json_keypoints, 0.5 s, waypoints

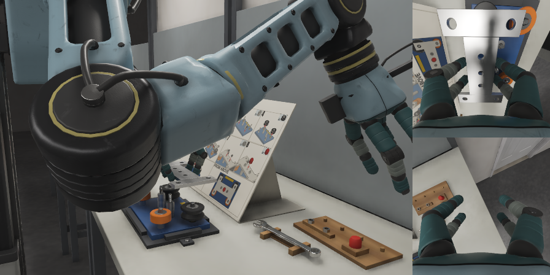R 403 -427 225, 42 -20 -88, -42 -91 0, 59, tips 19 -38 131, 19 38 131, -19 38 131, -19 -38 131. L 284 40 109, 0 1 -100, -100 -4 0, 42, tips 19 29 131, 19 -30 131, -19 -30 131, -19 29 131. Base. Camera -11 -735 353, 42 89 -19, 90 -43 0
{"right": {"points": [352.3, -403.4, 330.7, 419.7, -391.2, 224.5, 386.7, -463.0, 224.8], "thumb": [18.8, -37.7, 131.0], "index": [18.6, 37.5, 130.8], "middle": [-18.6, 38.2, 131.2], "ring": [-18.6, -38.3, 131.0]}, "left": {"points": [284.3, 38.6, 229.3, 253.3, 38.1, 109.3, 315.6, 40.9, 109.4], "thumb": [18.6, 28.7, 130.7], "index": [18.6, -29.9, 130.8], "middle": [-18.6, -29.9, 130.9], "ring": [-18.6, 28.6, 131.1]}, "base": [0.0, 0.0, 0.000]}

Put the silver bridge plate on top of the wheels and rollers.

{"right": {"points": [352.0, -402.5, 331.0, 419.6, -390.3, 224.9, 386.5, -462.3, 225.2], "thumb": [18.7, -37.9, 131.0], "index": [18.6, 37.6, 130.9], "middle": [-18.6, 37.9, 131.2], "ring": [-18.6, -38.1, 131.0]}, "left": {"points": [283.2, 36.9, 211.9, 258.7, 35.7, 92.1, 306.1, 36.6, 91.7], "thumb": [18.6, 15.8, 127.8], "index": [18.6, -9.9, 125.8], "middle": [-18.6, -9.4, 125.9], "ring": [-18.6, 8.3, 125.4]}}
